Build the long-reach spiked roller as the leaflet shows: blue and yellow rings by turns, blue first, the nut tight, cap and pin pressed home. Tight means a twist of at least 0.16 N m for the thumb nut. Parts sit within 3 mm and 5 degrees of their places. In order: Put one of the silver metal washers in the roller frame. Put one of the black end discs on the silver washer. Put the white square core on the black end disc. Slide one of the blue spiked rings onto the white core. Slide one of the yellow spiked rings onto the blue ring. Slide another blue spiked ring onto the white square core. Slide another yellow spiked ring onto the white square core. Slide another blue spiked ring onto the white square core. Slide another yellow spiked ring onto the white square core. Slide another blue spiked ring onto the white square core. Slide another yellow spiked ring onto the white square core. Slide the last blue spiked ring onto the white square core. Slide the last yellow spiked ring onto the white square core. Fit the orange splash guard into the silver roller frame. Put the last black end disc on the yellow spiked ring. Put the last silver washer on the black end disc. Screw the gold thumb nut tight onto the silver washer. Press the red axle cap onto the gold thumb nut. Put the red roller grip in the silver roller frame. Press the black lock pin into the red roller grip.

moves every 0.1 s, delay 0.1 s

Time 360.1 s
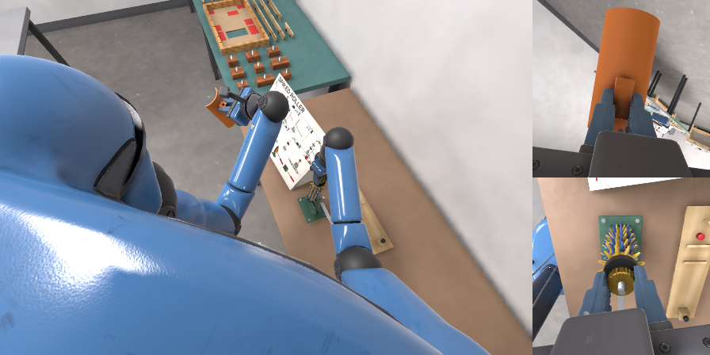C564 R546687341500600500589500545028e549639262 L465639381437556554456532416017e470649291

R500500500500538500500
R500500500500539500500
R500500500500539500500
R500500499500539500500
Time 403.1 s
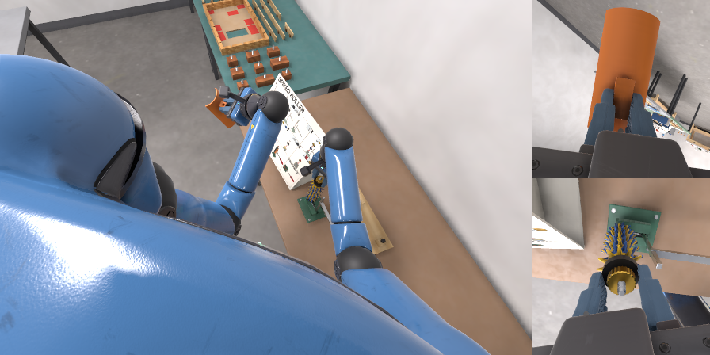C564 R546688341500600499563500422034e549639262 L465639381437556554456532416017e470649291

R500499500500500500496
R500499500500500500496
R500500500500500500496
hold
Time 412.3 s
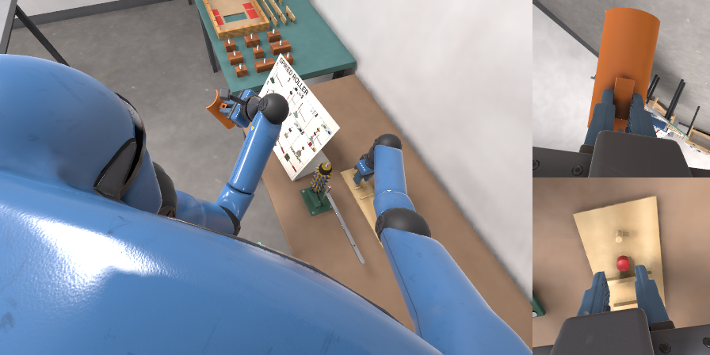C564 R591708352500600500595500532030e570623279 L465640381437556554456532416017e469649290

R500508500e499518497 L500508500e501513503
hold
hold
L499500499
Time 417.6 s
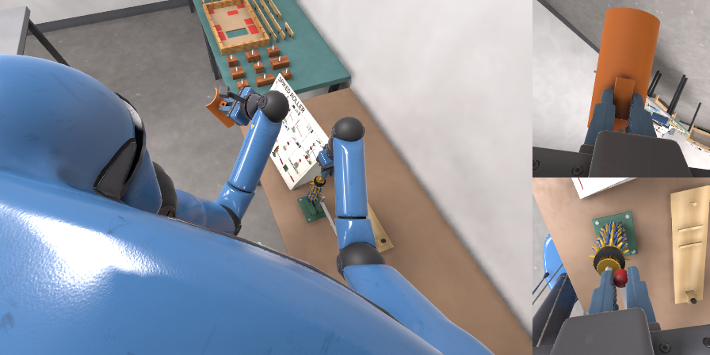C564 R548679342500600500595500532015e550638263 L465638381437556554456532416017e470649291

R493502497
hold
hold
hold
hold
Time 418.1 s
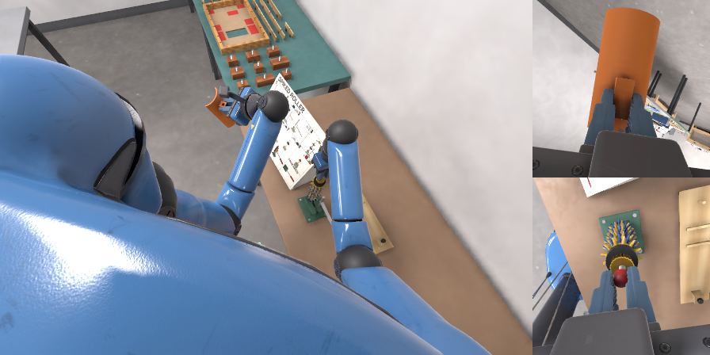C564 R546679341500600500595500532015e549639263 L465638381437556554456532416017e470649291

R501500499
R501500498
R501501498
hold
R500501500
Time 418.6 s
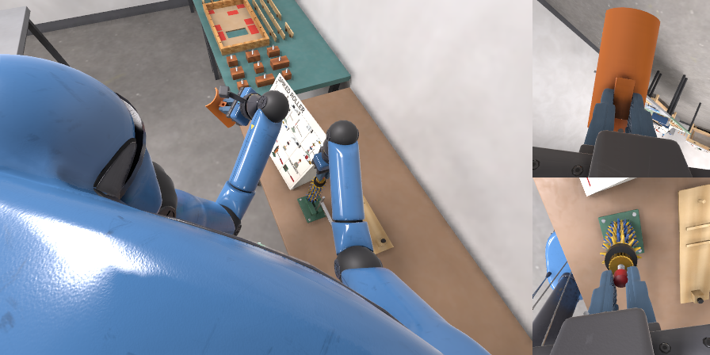C564 R547680340500600500595500532015e550639262 L465638381437556554456532416017e470649291

R500501500
R500501500
R500501499
R500501499
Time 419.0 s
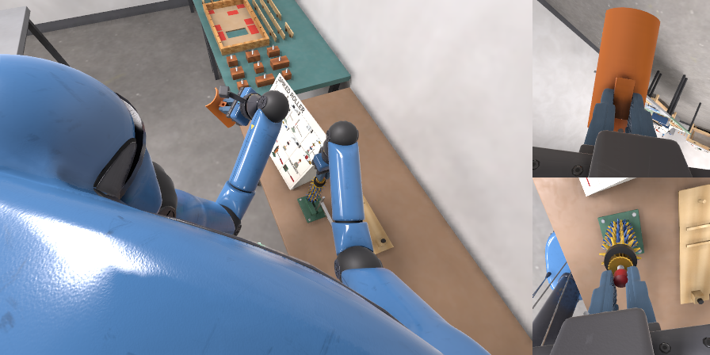C564 R547680340500600500595500532015e550639262 L465638381437556554456532416017e470649291

R500501500
R500502500
hold
R500502500
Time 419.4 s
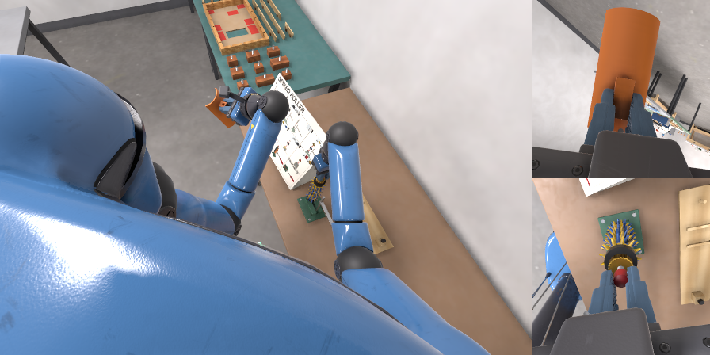C564 R547681340500600500595500532015e550639262 L465638381437556554456532416017e470649291

R500502500
R500501499
R500501499
R500502499
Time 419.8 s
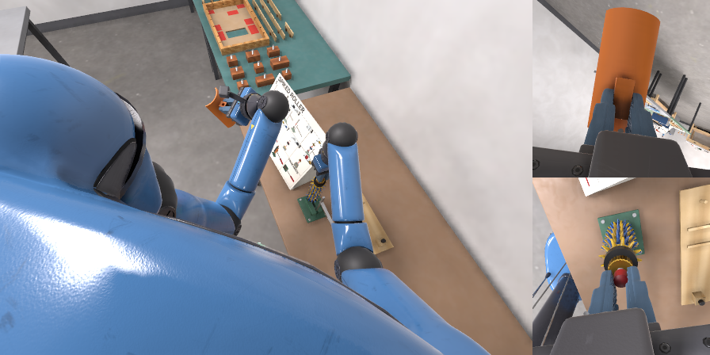C564 R547682340500600500595500532015e550639262 L465638381437556554456532416017e470649291

R500502499
R500502499499500500500
hold
R500500500500500500500
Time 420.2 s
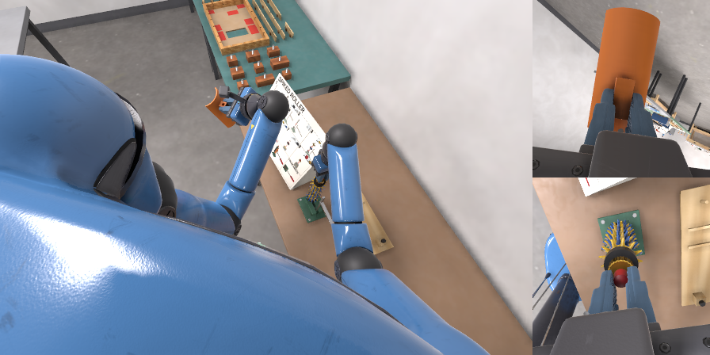C564 R547682340500600500595500532015e550639262 L465638381437556554456532416017e470649291

hold
hold
R500500499
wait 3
R500501499
R500504499
R500507499
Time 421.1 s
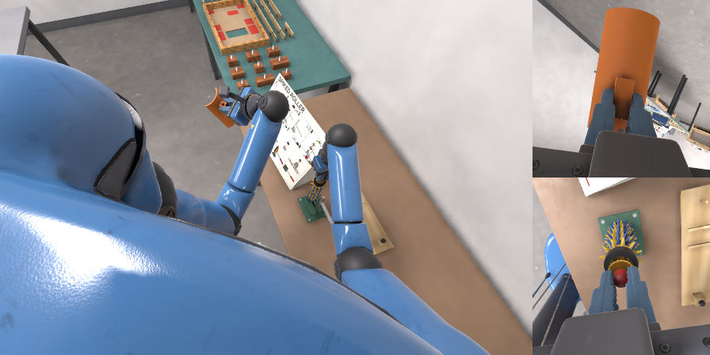C564 R547682341500600500595500532015e550639262 L465638381437556554456532416017e470649291

R500509499
R501509499
R501510499
R501511499
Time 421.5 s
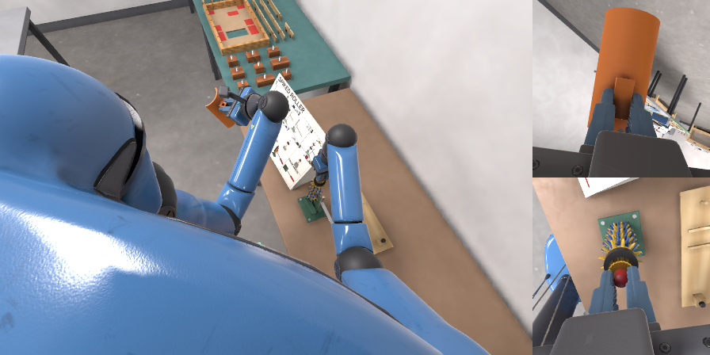C564 R547683341500600501595500532015e550639263 L465638381437556554456532416017e470649291

hold
hold
R500512499
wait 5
R501510499
R501508499
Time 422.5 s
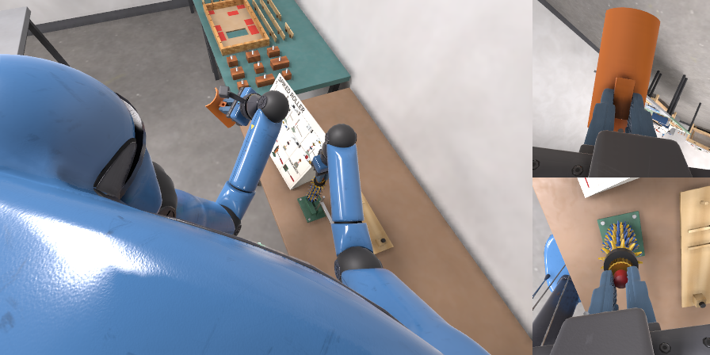C564 R547683341500600501595500532015e550639263 L465638381437556554456532416017e470649291

R501507499
hold
R500506499
hold
hold
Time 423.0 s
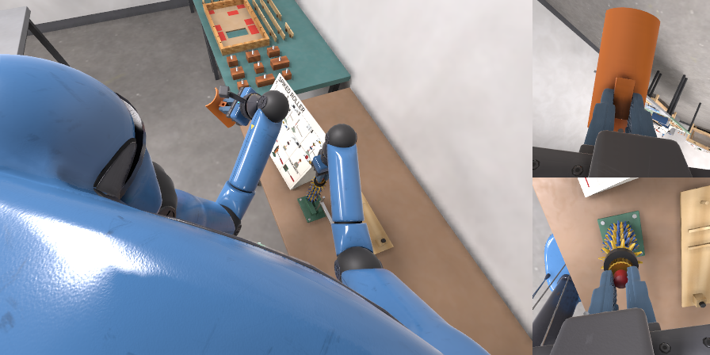C564 R547683341500600501595500532015e550639262 L465638381437556554456532416017e470649291

hold
R501505499
hold
R501504499
R501503499
R500502499
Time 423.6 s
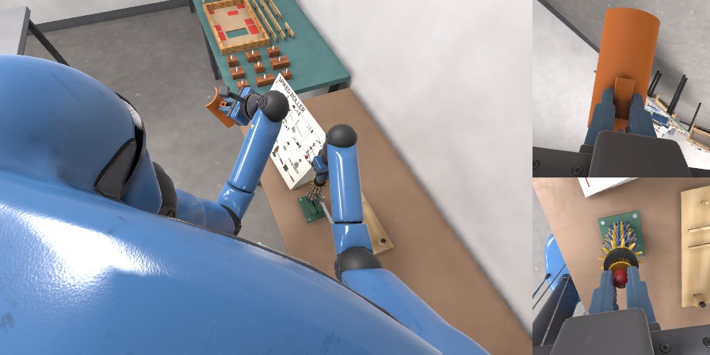C564 R547683341500600501595500532015e550639262 L465638381437556554456532416017e470649291

R500501499
hold
R500500499
hold
hold
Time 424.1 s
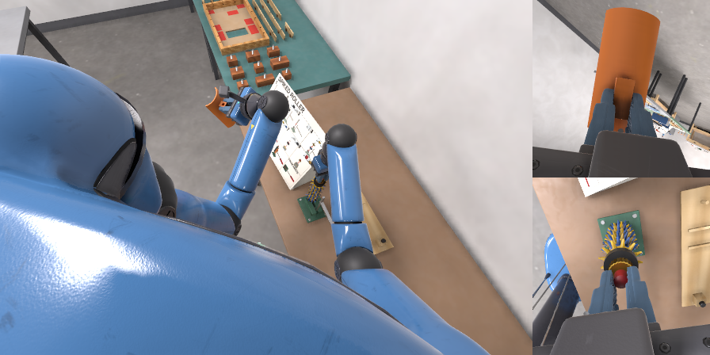C564 R547683340500600500595500532015e550639262 L465638381437556554456532416017e470649291

hold
R500499499
R500498499
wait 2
R500499499500500500521
hold
R500500499
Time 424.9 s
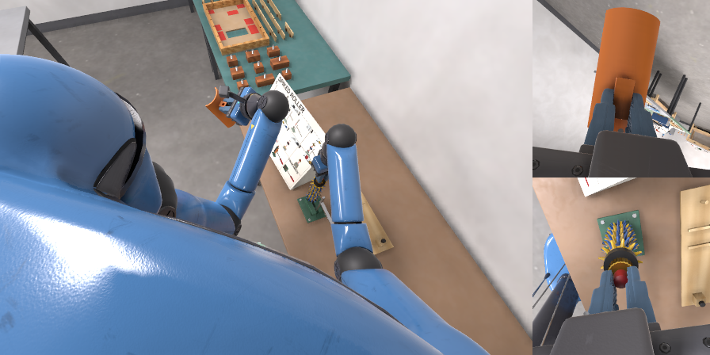C564 R547683340500600500595500532015e550639262 L465638381437556554456532416017e470649291

hold
hold
hold
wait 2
R501488499
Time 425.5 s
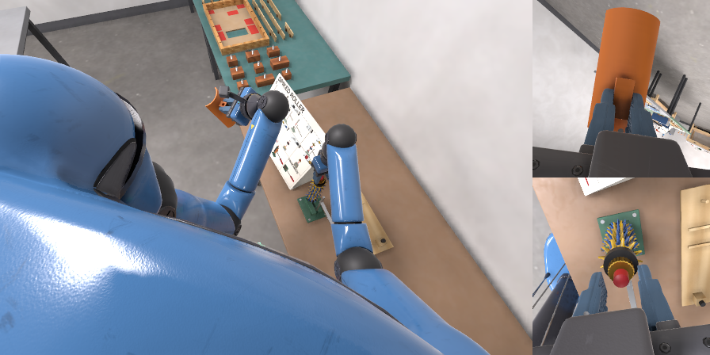C564 R547683340500600500595500532036e550639262 L465638381437556554456532416017e470649291

R505479496501501501500
R517486487503506501500
R529498477505512501508
R535503472505514501500
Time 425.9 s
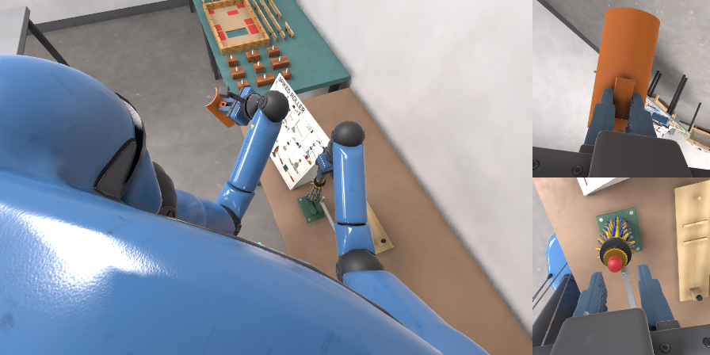C564 R552677336499600503597500526036e553642255 L465638381437556554456532416017e470649290

R536505471504515501514
R536506469503515500500
R535506467502514499500
R534507467501514499500
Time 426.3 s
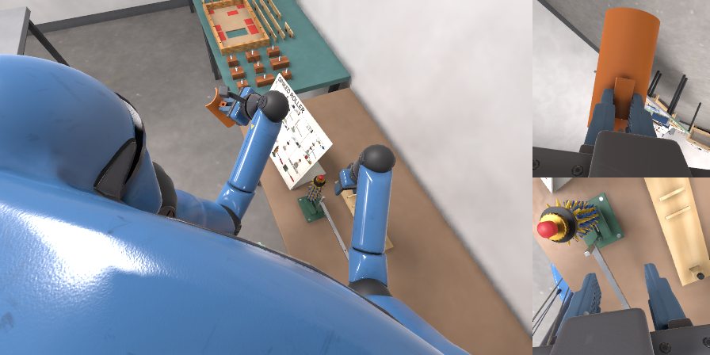C564 R568680323500599510600500504050e556648241 L465638381437556554456532416017e469649291

R534507467500515500500
R534506466500515500500
R534506465500515499500
R534507465500514499500
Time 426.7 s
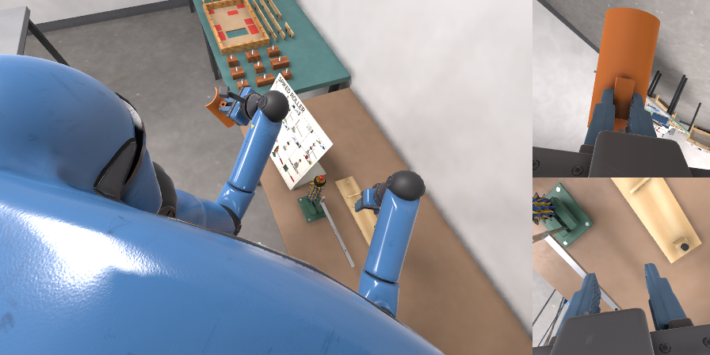C564 R583682308502599511598500481050e557650229 L465638381437556554456532416017e470649291

R534506465500514500500
R534506465500515500500
R534506466500515499500
R534505466500515499500
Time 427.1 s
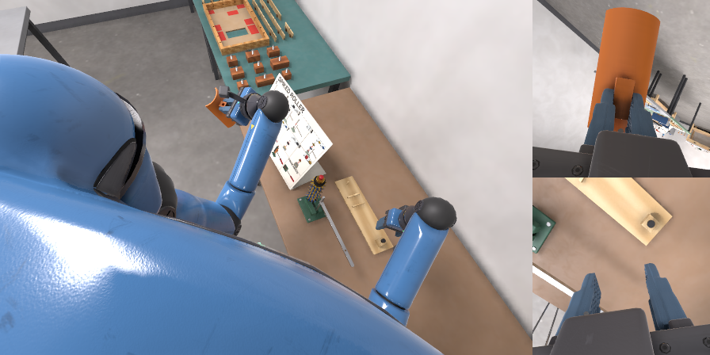C564 R599685293504599511591501459050e555651221 L465638381437556554456532416017e470649291

R533503465499515499500
R531503462499514500500
R530502460499514500500
R529502460499515499500
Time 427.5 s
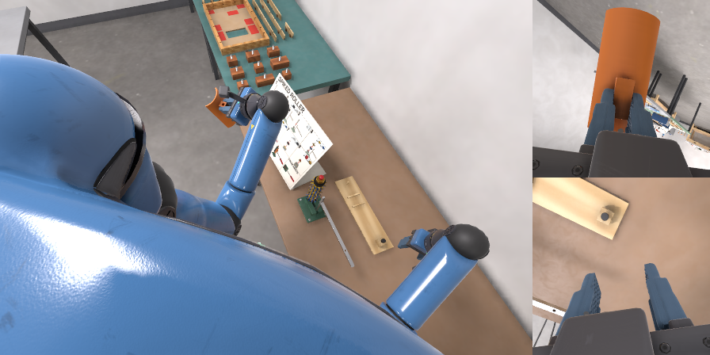C564 R613687276506599509580501440050e554652218 L465638381437556554456532416017e470649291

R529502461499515499500
R530502461499515500500
R530502461499514500500
R528502463499513500500
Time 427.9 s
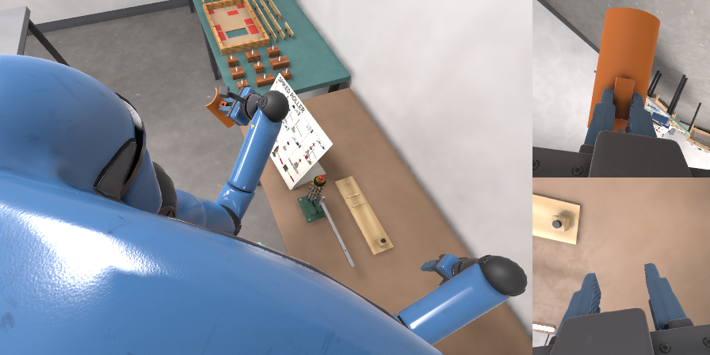C564 R626688259508599507564500423050e555652218 L465638381437556554456532416017e470649291

R524502467499512500500
R519501475499509500500
R514500482499507499500
R507500491
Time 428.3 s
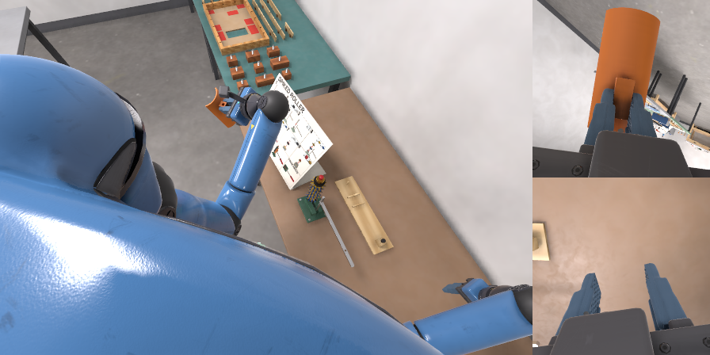C564 R636689246509599505551500414050e558651218 L465638381437556554456532416017e469649291

hold
R500500500500500500500
hold
L501500499
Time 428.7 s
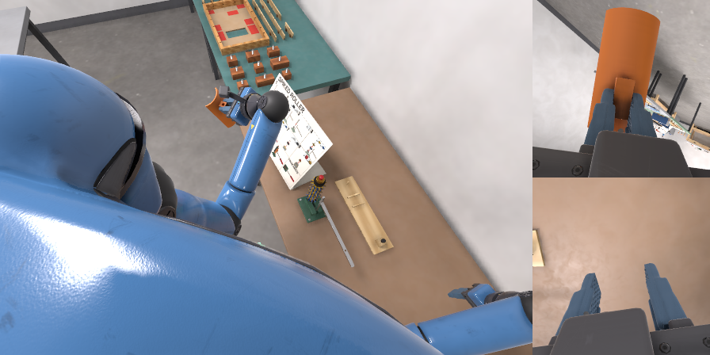C564 R637689244509599505549500413050e558651218 L465638381437556554456532416017e470649291

L508501493500503502500
L517502486499506504500
L525503479499508506500
L529503475498510507500
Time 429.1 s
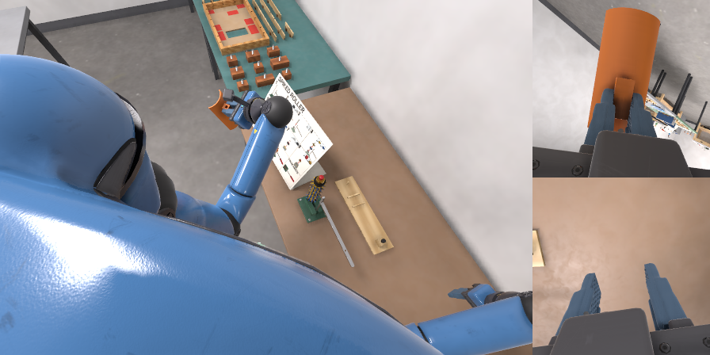C564 R637689244509599505549500413050e558651218 L470639377438554557450529418017e469650285

L531504474498511508500
L532504474498511507500
L532505474498511507500
L532505474498511508500
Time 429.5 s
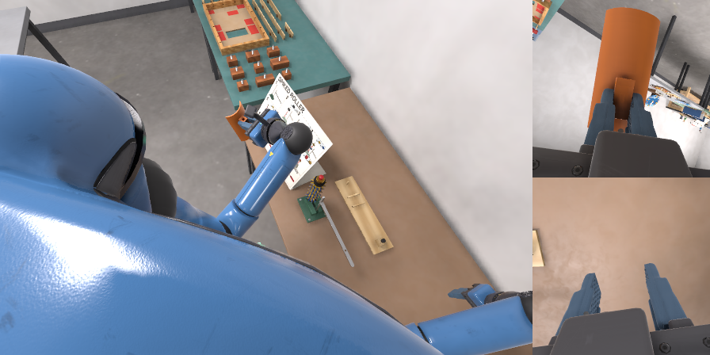C564 R637689244509599505549500413050e558651218 L485641365442548566434521427017e467651278

L532505474498511508500
L532506473498511507500
L533506473498511507500
L533505474498511508500
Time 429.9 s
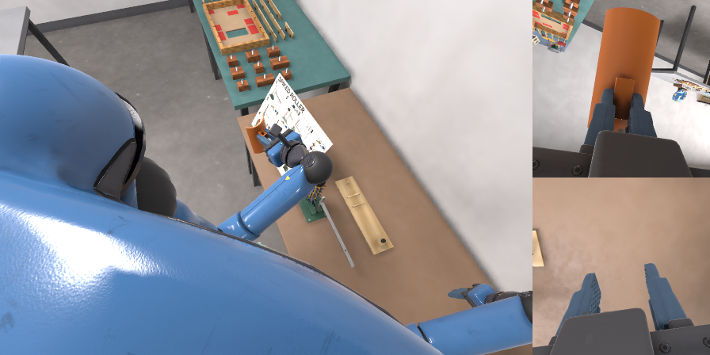C564 R637689244509599505549500413050e558651218 L499643353449544574421510439017e466651275

L533505475498510507500
L534506475498510506500
L536506477499509503500
L537506479500507501500
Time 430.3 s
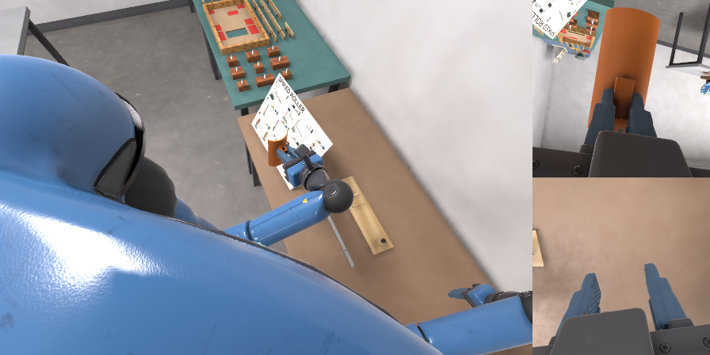C564 R637689244509599505549500413050e558651218 L514646342457541580412500453017e469651274

L538507481500506500500
L539507481499506500500
L539507480499506500500
L538508481500506499500
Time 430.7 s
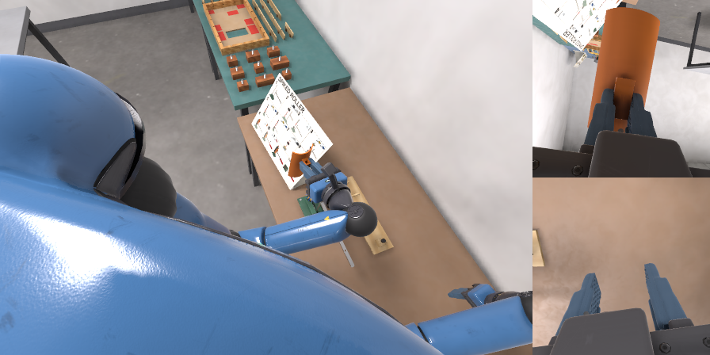C564 R637689244509599505549500413050e558651218 L531649333464541584408500461017e478650273

L537511488500504499500
L534516496
L526521501
L517524503
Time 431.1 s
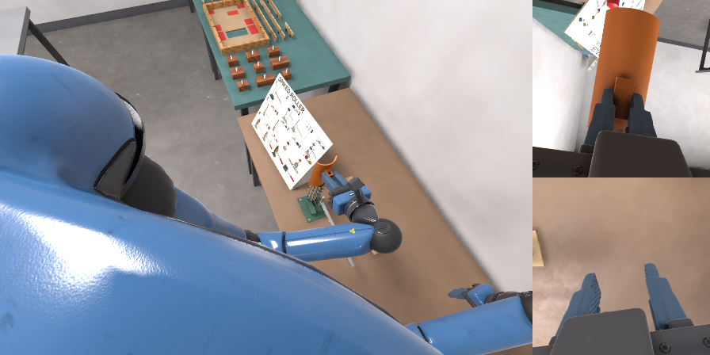C564 R637689244509599505549500413050e558651218 L547655329468540586406500465017e488647273

L509522503
R499499500 L503517502499501500500
L500509501
L500503500500501500500
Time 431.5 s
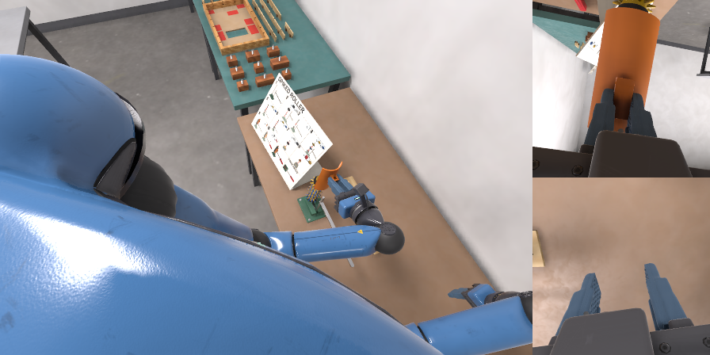C564 R637689244509599505549500413050e558651218 L550664330469541586406500466017e489646273

L500500499
hold
hold
hold
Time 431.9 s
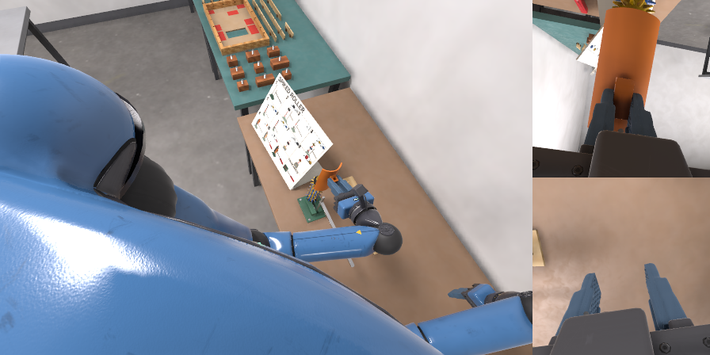C564 R637689244509599505549500413050e558651218 L550664330469541586406500466017e489646273

L500506501
L500514501
L500518501
L500519500
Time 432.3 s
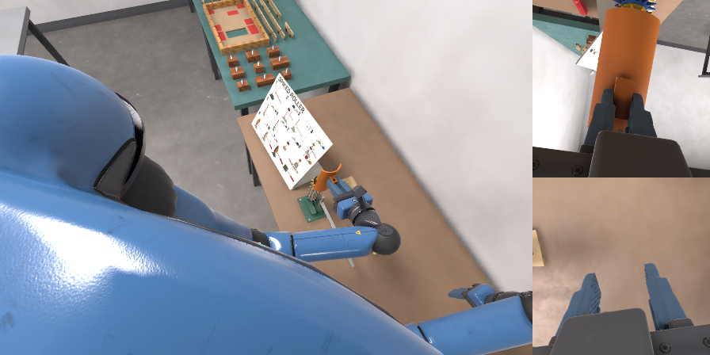C564 R637689244509599505549500413050e558651218 L550668330469541586406500466017e489646273

L499520500
L499521500
L500522500
L500521500
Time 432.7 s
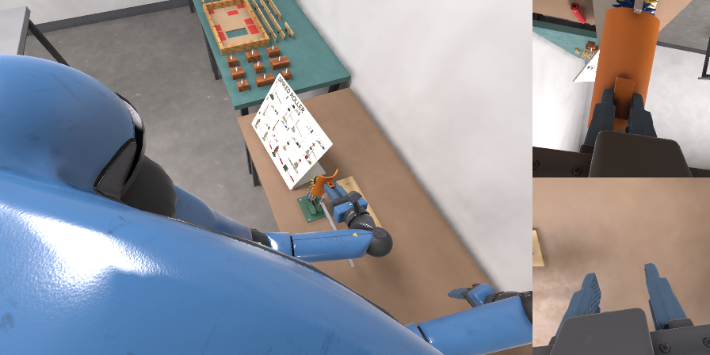C564 R637689244509599505549500413050e558651218 L550677330469541586406500466017e489646273

L500518500
L500515499
L500511499
L500507500
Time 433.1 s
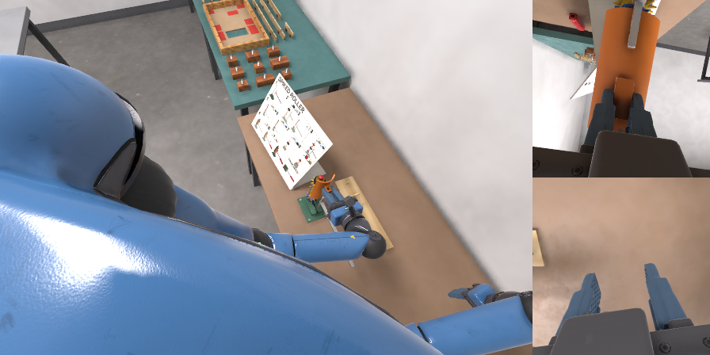C564 R637689244509599505549500413050e558651218 L550685330469541586406500466017e490646273

L500503500
hold
hold
L500500500
L499502500
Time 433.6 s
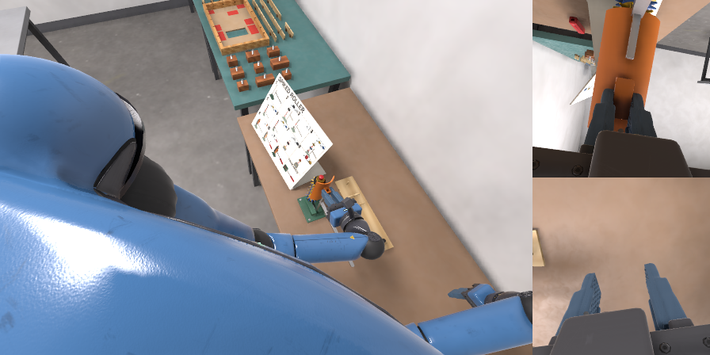C564 R637689244509599505549500413050e558651218 L550687330469541586406500466017e491646273

L499504500
L499505500
L500505500
L500505500
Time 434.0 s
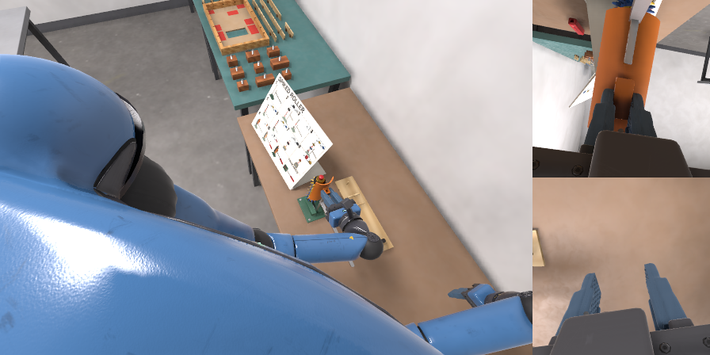C564 R637689244509599505549500413050e558651218 L550688330469541586406500466017e491646274

L500505500
L500505500
L500504500
L500502500
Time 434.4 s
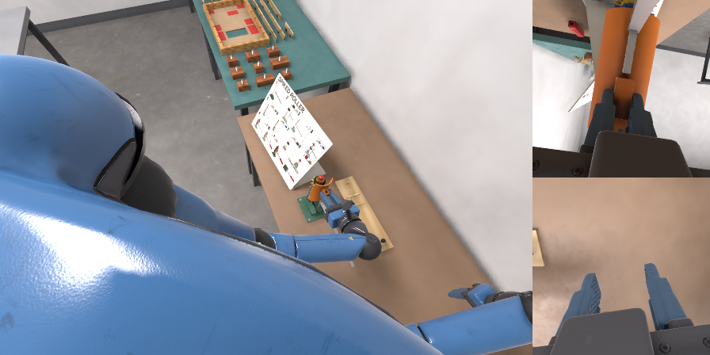C564 R637689244509599505549500413050e558651218 L550691330469541586406500466017e492645274

L500502499
L499502499
L499502500
L500502500
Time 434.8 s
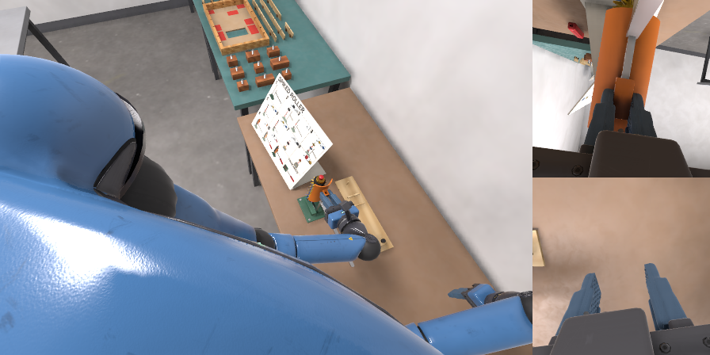C564 R637689244509599505549500413050e558651218 L550692330469541586406500466017e492645274

L500504500
L499504500
L499504500
L499504500
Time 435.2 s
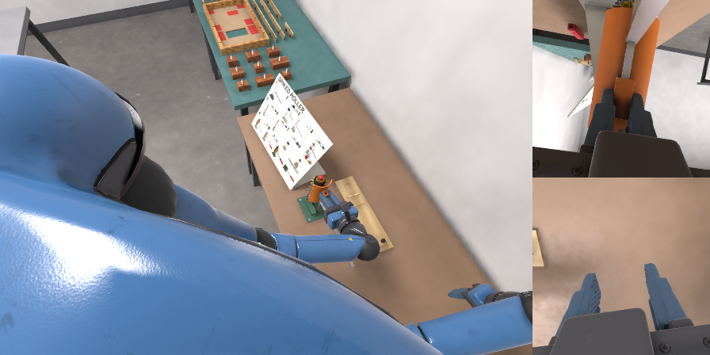C564 R637689244509599505549500413050e558651218 L550693330469541586406500466017e492645274

L499504500
L499505500
L499505500
L499505500
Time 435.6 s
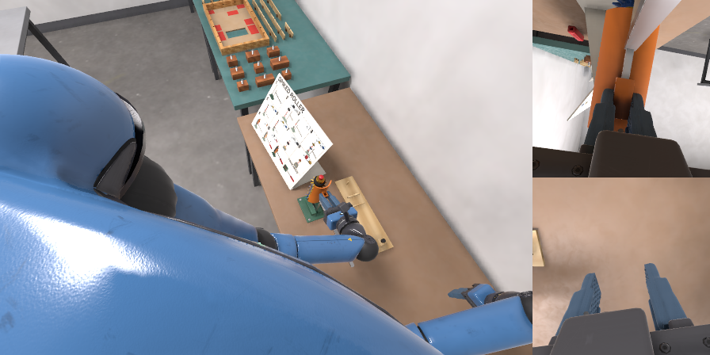C564 R637689244509599505549500413050e558651218 L550696330469541586406500466017e493645274

L499506500
L499506500
L499505500
L499505500
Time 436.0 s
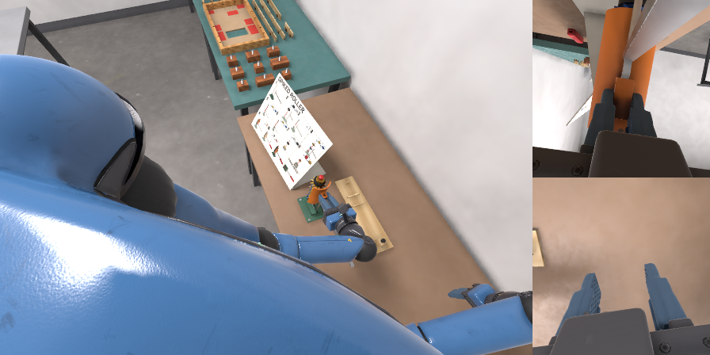C564 R637689244509599505549500413050e558651218 L550698330469541586406500466017e494644274

L499506500
L499505500
L499505500
L499504500
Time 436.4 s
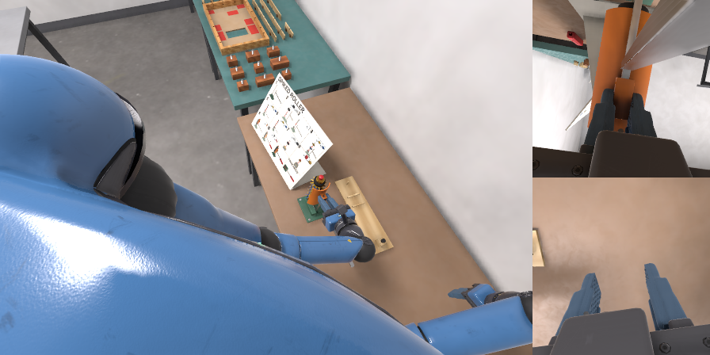C564 R637689244509599505549500413050e558651218 L550701330469541586406500466017e495644274

L499503500
L499503500
L500503500
L500502500
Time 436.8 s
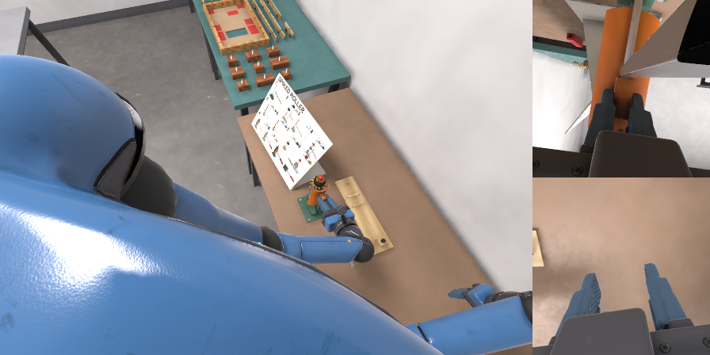C564 R637689244509599505549500413050e558651218 L550702330469541586406500466017e496643274

L499501500
L499502500
L500500500500500500500
hold
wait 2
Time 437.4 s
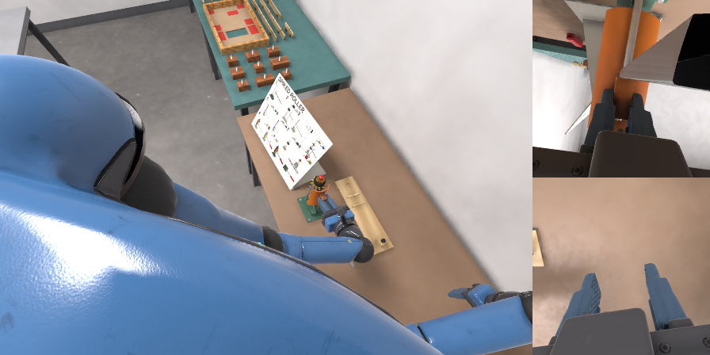C564 R637689244509599505549500413050e558651218 L550702330469541586406500466017e497643274

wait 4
L500501500
L500502500
L500503500
L500504500
L500505500
